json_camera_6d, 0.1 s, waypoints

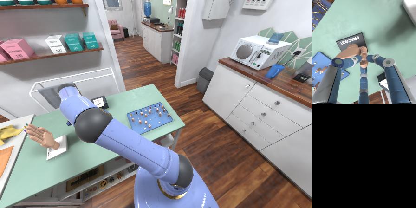R -411 115 667, 0 69 72, -71 -51 48, 15, tips 0 -15 146, 13 8 146, -15 8 146. Base. Camera 732, 0 -69 -72
{"arm": {"position": [-0.411, 0.115, 0.667], "rotation": [-0.702, 0.513, -0.494, -0.712, -0.511, 0.482], "gripper": 0.015, "thumb": [0.000, -0.015, 0.146], "index": [0.013, 0.008, 0.146], "middle": [-0.015, 0.008, 0.146]}, "base": [0.000, 0.000, 0.000]}

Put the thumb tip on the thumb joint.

{"arm": {"position": [-0.412, 0.117, 0.668], "rotation": [-0.697, 0.517, -0.497, -0.717, -0.508, 0.478], "gripper": 0.002, "thumb": [0.000, -0.007, 0.143], "index": [0.002, 0.002, 0.140], "middle": [-0.003, 0.002, 0.140]}, "base": [0.000, 0.000, 0.000]}
